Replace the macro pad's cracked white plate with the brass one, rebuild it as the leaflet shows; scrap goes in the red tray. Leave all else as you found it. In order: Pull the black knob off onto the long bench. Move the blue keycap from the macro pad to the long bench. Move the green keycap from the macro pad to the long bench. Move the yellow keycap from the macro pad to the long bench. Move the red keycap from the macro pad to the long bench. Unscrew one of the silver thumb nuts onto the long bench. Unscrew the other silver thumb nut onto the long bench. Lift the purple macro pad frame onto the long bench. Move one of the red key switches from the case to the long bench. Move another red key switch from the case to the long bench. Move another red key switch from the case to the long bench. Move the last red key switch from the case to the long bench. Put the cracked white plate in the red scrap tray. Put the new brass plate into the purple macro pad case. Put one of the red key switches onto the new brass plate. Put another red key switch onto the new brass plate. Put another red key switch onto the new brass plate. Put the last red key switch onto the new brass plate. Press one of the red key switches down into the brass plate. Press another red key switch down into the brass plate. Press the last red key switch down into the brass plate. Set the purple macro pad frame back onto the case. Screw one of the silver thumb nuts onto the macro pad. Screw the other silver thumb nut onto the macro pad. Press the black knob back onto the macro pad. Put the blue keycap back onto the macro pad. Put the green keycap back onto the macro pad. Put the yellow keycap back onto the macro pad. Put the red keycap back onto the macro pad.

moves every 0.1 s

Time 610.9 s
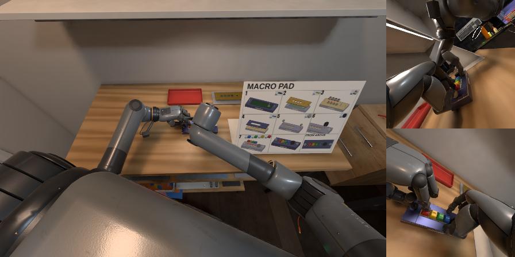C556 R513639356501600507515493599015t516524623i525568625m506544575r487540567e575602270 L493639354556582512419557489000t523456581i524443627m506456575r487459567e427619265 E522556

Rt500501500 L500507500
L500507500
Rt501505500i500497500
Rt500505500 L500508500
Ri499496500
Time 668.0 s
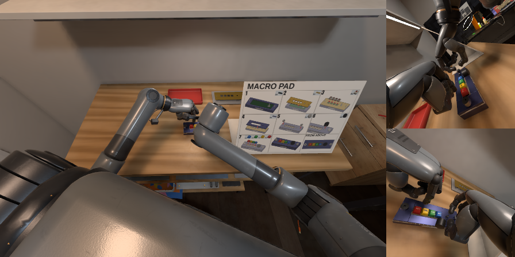C556 R519635351500600507529494596004t517532608i525561609m506544575r487540567e577605265 L500636358537593506408537491000t523456581i524453623m506456575r487459567e425617277 E522556

R491506492499510497500t500495500i501505500 L497497500i500503499
R494510495499506498500t500492501i501507500 L497497500i500502500
R497512498 L497498500
R499511500t500496500 L498498500
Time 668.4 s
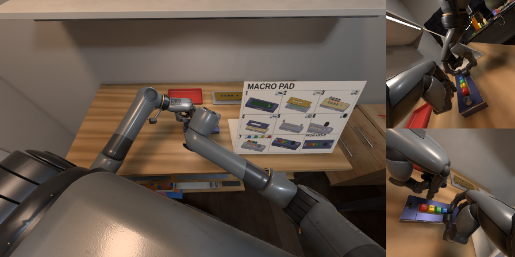C556 R517639349503600505536494593015t517525608i526568609m506544575r487540567e572606265 L499635358537593506408537491000t523456581i523453624m506456575r487459567e424616277 E522556

R501508501e502499500 L498498500i500501500
R501505500e503499501 L498498500i500499500
hold
R500501500 Li500501500
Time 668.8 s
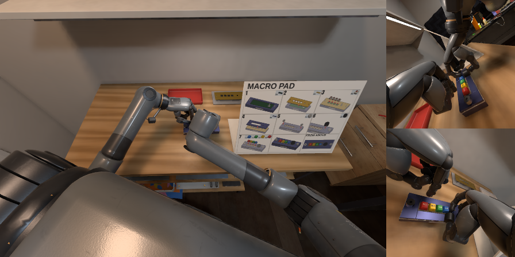C556 R517641349503600505536494593016t517524608i526569609m506544575r487540567e573606265 L498635358537593506408537491000t523456581i523453624m506456575r487459567e424616277 E522556

hold
hold
Li500499500
Li500499500
